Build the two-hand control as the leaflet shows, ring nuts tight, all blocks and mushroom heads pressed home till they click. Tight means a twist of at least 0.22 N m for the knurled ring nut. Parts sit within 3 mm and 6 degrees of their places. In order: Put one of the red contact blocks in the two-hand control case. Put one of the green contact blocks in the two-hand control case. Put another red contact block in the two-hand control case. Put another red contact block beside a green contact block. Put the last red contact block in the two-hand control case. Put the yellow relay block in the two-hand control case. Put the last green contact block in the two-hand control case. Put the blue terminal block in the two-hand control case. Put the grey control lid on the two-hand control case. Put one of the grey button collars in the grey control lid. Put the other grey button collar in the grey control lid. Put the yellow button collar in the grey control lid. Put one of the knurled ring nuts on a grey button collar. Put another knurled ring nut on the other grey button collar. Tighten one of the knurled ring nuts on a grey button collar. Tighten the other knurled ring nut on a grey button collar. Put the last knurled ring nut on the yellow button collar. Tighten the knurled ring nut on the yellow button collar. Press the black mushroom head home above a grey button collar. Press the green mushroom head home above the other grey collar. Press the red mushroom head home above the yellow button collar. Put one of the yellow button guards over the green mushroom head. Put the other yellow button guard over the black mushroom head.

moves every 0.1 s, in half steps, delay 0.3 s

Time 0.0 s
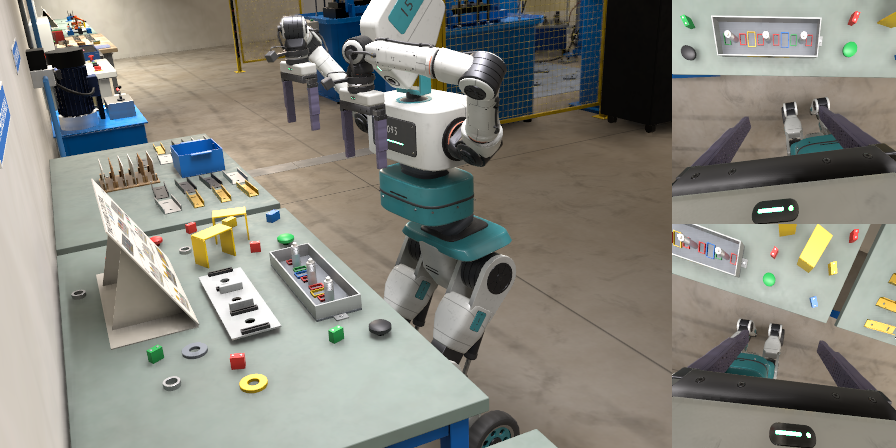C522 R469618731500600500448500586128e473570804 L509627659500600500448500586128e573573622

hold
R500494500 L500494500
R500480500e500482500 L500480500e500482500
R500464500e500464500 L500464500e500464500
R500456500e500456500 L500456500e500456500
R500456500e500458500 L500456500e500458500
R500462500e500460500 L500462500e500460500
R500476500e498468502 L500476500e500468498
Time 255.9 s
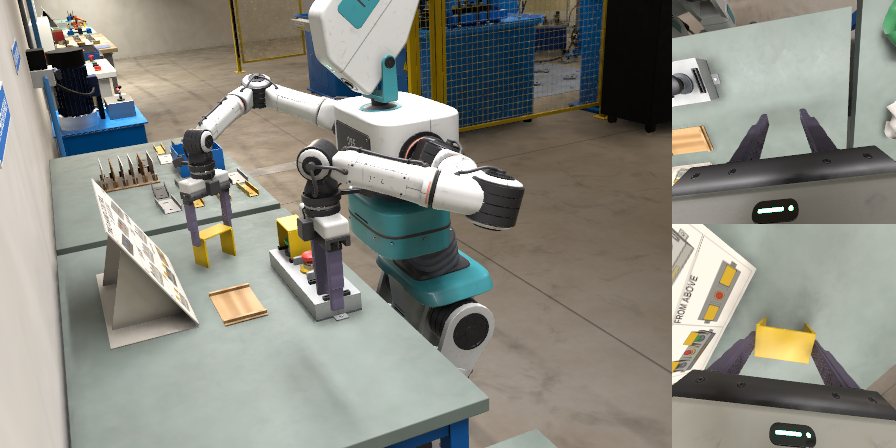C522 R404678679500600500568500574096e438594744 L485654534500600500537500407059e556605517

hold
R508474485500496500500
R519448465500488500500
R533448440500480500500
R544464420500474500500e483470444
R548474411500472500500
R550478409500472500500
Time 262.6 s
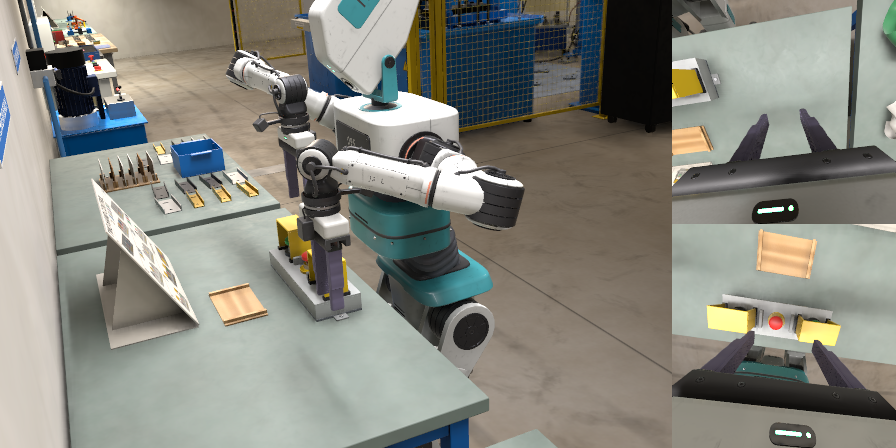C522 R470642634500600500463500593107e437572702 L485654534500600500537500407059e556605517

hold
hold
hold
hold
hold
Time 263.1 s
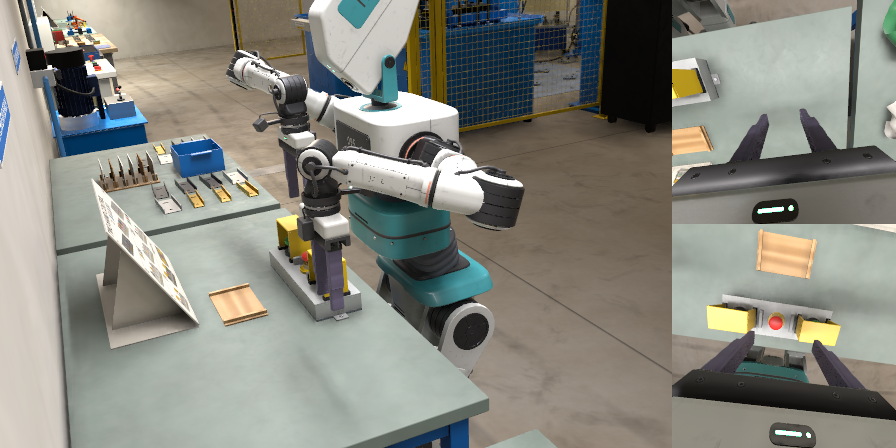C522 R470642634500600500463500593107e437572702 L485654534500600500537500407059e556605517

done
